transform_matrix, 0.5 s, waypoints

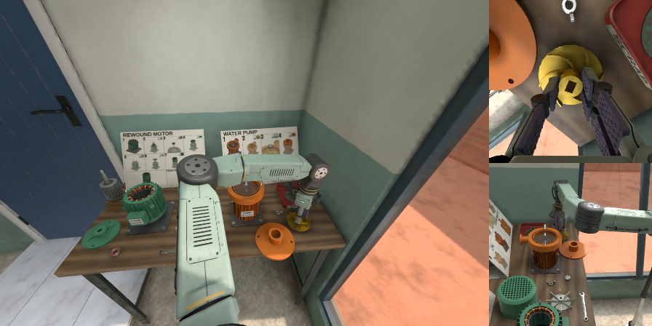R 625 -316 52, 0 0 -100, 70 -72 0, 29. Base. Camera 244 -16 600, 82 -15 -56, -18 -98 0
matrix: 0.715 0.699 0.003 0.625 0.699 -0.715 0.000 -0.316 0.002 0.002 -1.000 0.052; gripper: 0.029
base: 0.000 0.000 0.000

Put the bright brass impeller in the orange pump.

matrix: 0.973 0.231 0.002 0.631 0.231 -0.973 0.000 -0.304 0.002 0.001 -1.000 0.167; gripper: 0.000
